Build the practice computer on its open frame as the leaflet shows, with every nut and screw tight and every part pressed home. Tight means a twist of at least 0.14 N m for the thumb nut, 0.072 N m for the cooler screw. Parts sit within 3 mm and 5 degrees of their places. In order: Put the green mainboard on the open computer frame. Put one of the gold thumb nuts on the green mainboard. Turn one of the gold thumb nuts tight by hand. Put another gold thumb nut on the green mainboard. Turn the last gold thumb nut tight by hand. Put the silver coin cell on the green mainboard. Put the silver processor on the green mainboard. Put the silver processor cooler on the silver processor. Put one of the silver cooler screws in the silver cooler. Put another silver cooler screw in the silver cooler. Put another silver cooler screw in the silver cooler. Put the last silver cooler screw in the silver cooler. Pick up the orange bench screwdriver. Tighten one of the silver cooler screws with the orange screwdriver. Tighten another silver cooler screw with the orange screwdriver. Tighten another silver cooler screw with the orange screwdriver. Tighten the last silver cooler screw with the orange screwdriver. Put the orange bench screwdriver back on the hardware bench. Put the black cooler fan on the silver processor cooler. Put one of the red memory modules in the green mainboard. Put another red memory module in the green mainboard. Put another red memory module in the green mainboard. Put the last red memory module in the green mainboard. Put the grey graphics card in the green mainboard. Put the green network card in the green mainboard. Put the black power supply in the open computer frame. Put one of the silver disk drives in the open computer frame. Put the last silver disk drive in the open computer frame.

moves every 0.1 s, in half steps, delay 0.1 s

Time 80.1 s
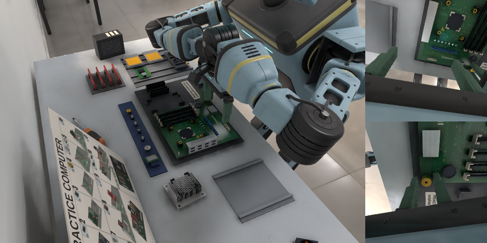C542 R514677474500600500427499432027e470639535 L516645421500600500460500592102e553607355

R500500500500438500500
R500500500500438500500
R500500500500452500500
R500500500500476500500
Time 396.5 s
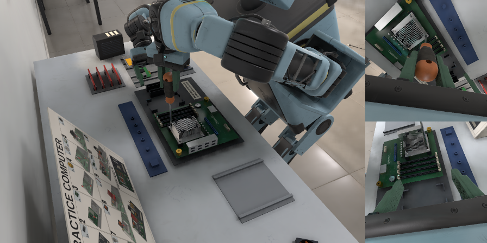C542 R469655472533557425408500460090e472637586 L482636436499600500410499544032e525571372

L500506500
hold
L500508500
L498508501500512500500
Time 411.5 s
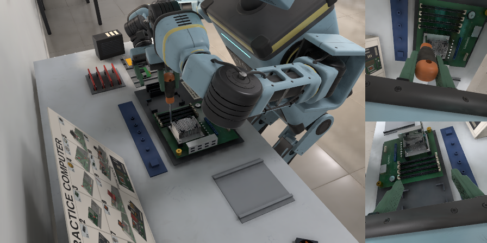C542 R469655472533557425408500460090e472637586 L483636436500600499598500519032e516595368

L502508499500558500500
L502508499500558500500
L497508499501558497500
L497508499501558497500
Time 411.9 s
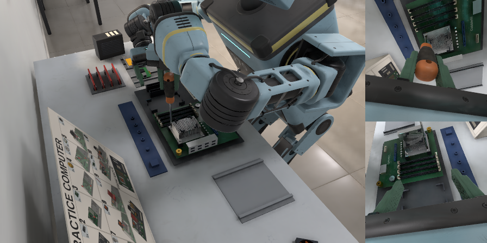C542 R470655472533557425408500460090e472637586 L483636436500600499597500476032e515598368

L502508499500558500500
L502508499500558500500
L502508499500558500500
L498508501499558498500
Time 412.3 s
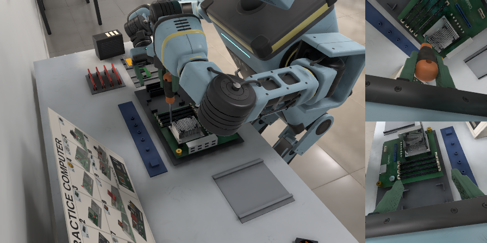C542 R470655472533557425408500460090e472637586 L483636436500600498578499438032e514600368

L497508499501558497500
L501508497502558499500
L502508499500558500500
L502508499500558500500
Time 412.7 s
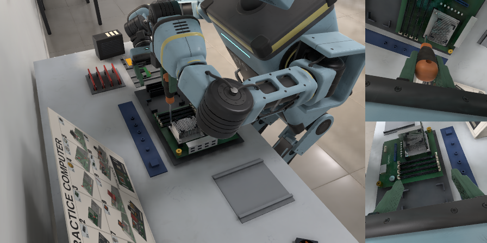C542 R469655472533557425408500460090e472637586 L483636436499600499540499408032e513603369

L500508500499558498500
L496508498501558497500
L496508498501558497500
L502508499500558500500
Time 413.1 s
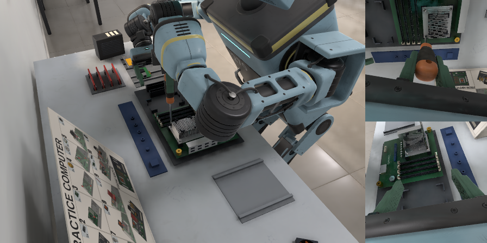C542 R469655472533557425408500460090e472637586 L482636435500600499503499400032e513605369

L502508499500558500500
L498508501499558498500
L498502501499544498500
L502498499500516500500
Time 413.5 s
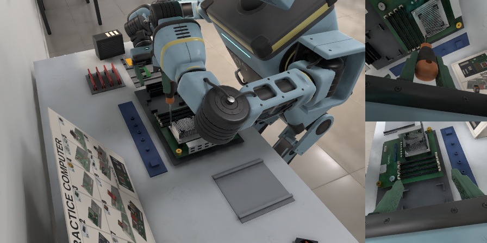C542 R469655472533557425408500460090e472637586 L482636436499600499462499408032e512607370

L500498500500498500500
L500498500500492500500
L500496500500492500500
hold
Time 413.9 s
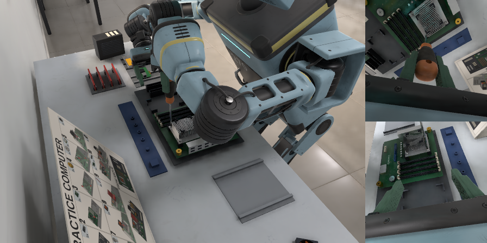C542 R469655472533557425408500460090e472637586 L482636436499600499462499408032e512607370

L502496499
L502494499
hold
hold
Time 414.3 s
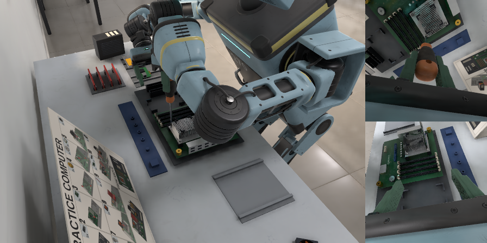C542 R469655472533557425408500460090e472637586 L483635435499600499463499407032e512606370

hold
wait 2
Le502492499
hold
L500500500500480500500e511466491
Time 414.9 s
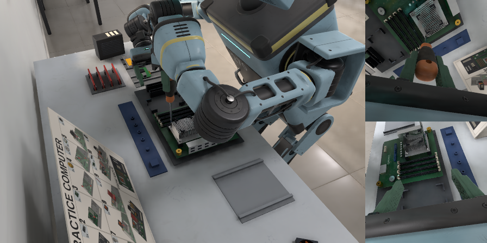C542 R469655472533557425408500460090e472637586 L483635435499600499463499407032e513605370

L500500500500444500500e522432489
L500498500500418500500e524426490
L500500500500410500500
L501498497501410502500e511472498
